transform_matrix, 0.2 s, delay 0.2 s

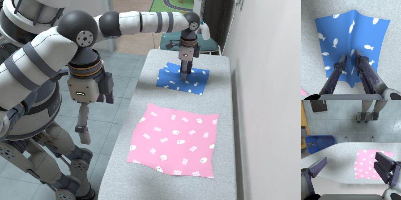R 370 -249 1102, 0 0 -100, 0 100 0, 120. L 547 236 899, 0 0 -100, 11 99 0, 23. Camera 574 -641 1558, -14 72 -68, 98 19 0
right matrix: -1.000 0.000 0.000 0.370 0.000 1.000 0.000 -0.249 0.000 0.000 -1.000 1.102; gripper: 0.120
left matrix: -0.994 0.113 -0.002 0.547 0.113 0.994 0.001 0.236 0.002 0.001 -1.000 0.899; gripper: 0.023

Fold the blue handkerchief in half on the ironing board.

right matrix: -1.000 0.000 0.000 0.371 0.000 1.000 0.000 -0.249 0.000 0.000 -1.000 1.102
left matrix: -0.993 0.115 -0.008 0.547 0.115 0.993 0.001 0.236 0.008 0.000 -1.000 0.894; gripper: 0.007
